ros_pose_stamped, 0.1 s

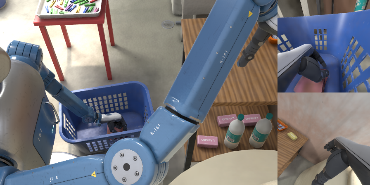R 862 24 1228, 0 0 -100, 100 0 0, 136, tips 21 -16 175, 30 148 177, 6 149 178, -18 150 173, -40 147 146. L 339 502 62, 38 -36 -85, -77 -63 -8, 3, tips 21 -47 176, 23 -82 177, 9 -62 104, -14 -57 93, -30 -55 84. Camera 538 -541 1830, -4 62 -79, 100 1 -5
right_pose: {position: {x: 0.8623, y: 0.0236, z: 1.2277}, orientation: {x: 0.707, y: 0.707, z: -0.001, w: 0.000}}
right_gripper: {position: 0.1363}
right_thumb: {thumb_x: 0.0212, thumb_y: -0.0155, thumb_z: 0.1753}
right_index: {index_x: 0.0299, index_y: 0.1485, index_z: 0.1770}
right_middle: {middle_x: 0.0056, middle_y: 0.1492, middle_z: 0.1779}
right_ring: {ring_x: -0.0178, ring_y: 0.1497, ring_z: 0.1727}
right_little: {little_x: -0.0399, little_y: 0.1470, little_z: 0.1459}
left_pose: {position: {x: 0.3386, y: 0.5016, z: 0.0625}, orientation: {x: 0.865, y: -0.420, z: 0.261, w: 0.083}}
left_gripper: {position: 0.0033}
left_thumb: {thumb_x: 0.0214, thumb_y: -0.0473, thumb_z: 0.1761}
left_index: {index_x: 0.0226, index_y: -0.0817, index_z: 0.1772}
left_middle: {middle_x: 0.0091, middle_y: -0.0621, middle_z: 0.1044}
left_ring: {ring_x: -0.0139, ring_y: -0.0568, ring_z: 0.0934}
left_little: {little_x: -0.0302, little_y: -0.0553, little_z: 0.0841}

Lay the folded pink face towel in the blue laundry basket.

right_pose: {position: {x: 0.8622, y: 0.0234, z: 1.2277}, orientation: {x: 0.707, y: 0.707, z: -0.001, w: 0.000}}
right_index: {index_x: 0.0300, index_y: 0.1484, index_z: 0.1770}
left_pose: {position: {x: 0.3394, y: 0.4970, z: 0.0552}, orientation: {x: 0.869, y: -0.396, z: 0.287, w: 0.081}}
left_gripper: {position: 0.0000}
left_thumb: {thumb_x: 0.0214, thumb_y: -0.0504, thumb_z: 0.1755}
left_index: {index_x: 0.0224, index_y: -0.0813, index_z: 0.1767}
left_middle: {middle_x: 0.0091, middle_y: -0.0622, middle_z: 0.1042}
left_ring: {ring_x: -0.0139, ring_y: -0.0574, ring_z: 0.0931}
left_little: {little_x: -0.0301, little_y: -0.0554, little_z: 0.0838}
